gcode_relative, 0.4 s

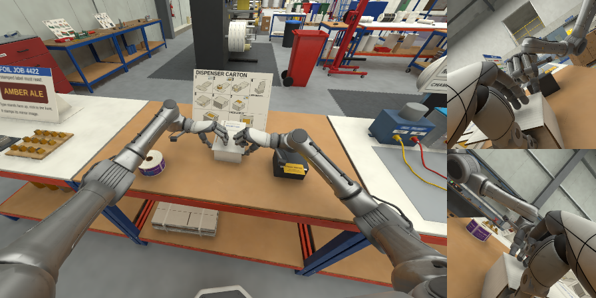R 641 -104 950, 29 67 -68, 15 67 73, 36, tips 10 -6 131, 23 45 69, 7 47 80, -11 43 71. L 679 -48 939, -20 -61 -76, 13 75 -64, 52, tips 11 -4 134, 25 -72 136, 7 -72 135, -15 -68 131. Base. Camera 138 -9 1428, 72 -7 -69, -9 -100 0

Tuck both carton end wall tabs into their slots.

T1 G91 G1 X-0.3 Y-2.0 Z0.0 A0.0 B0.0 C0.0 S32.8
T1 M100 (thumb) 0.6 1.2 -0.2
T2 G91 G1 X0.7 Y1.3 Z0.3 A0.0 B0.0 C0.0 S51.5
